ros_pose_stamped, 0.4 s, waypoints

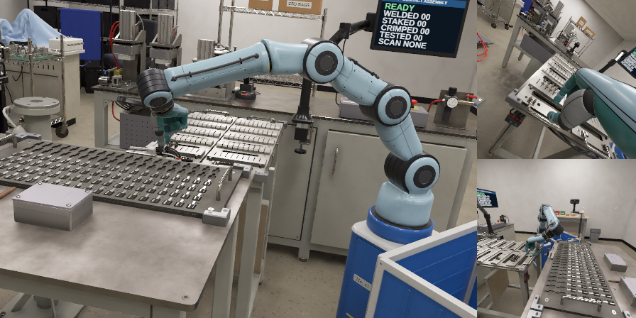R 665 631 865, 19 -17 -97, 72 -65 26, 9, tips 18 36 148, 18 75 149, 8 51 88, -12 48 78, -26 47 70. Camera -504 1209 1268, 76 -56 -32, -56 -82 9
pose: {position: {x: 0.6650, y: 0.6312, z: 0.8648}, orientation: {x: 0.907, y: 0.401, z: 0.052, w: 0.118}}
gripper: {position: 0.0093}
thumb: {thumb_x: 0.0178, thumb_y: 0.0363, thumb_z: 0.1479}
index: {index_x: 0.0182, index_y: 0.0754, index_z: 0.1488}
middle: {middle_x: 0.0078, middle_y: 0.0513, middle_z: 0.0879}
ring: {ring_x: -0.0117, ring_y: 0.0478, ring_z: 0.0783}
little: {little_x: -0.0256, little_y: 0.0469, little_z: 0.0705}

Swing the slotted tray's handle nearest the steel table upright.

pose: {position: {x: 0.6601, y: 0.6334, z: 0.8130}, orientation: {x: 0.916, y: 0.380, z: 0.048, w: 0.122}}
thumb: {thumb_x: 0.0184, thumb_y: 0.0364, thumb_z: 0.1479}
index: {index_x: 0.0182, index_y: 0.0755, index_z: 0.1487}
middle: {middle_x: 0.0070, middle_y: 0.0511, middle_z: 0.0884}
ring: {ring_x: -0.0117, ring_y: 0.0478, ring_z: 0.0780}
little: {little_x: -0.0251, little_y: 0.0470, little_z: 0.0702}
